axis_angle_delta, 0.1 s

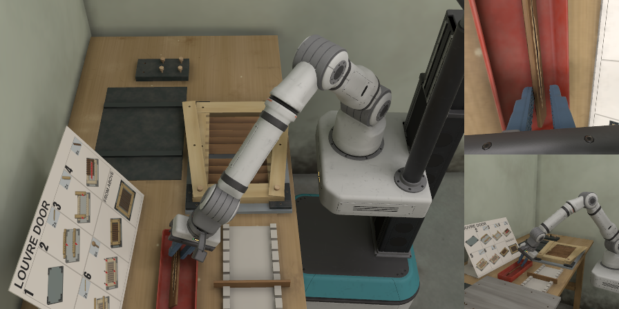R 541 451 22, 47 2 -88, 88 5 47, 19. Base. Camera 374 1135 1175, 3 -66 -75, -100 -5 0

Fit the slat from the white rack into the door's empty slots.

position: -0.3 0.1 0.6
base: 0.0 0.0 0.0
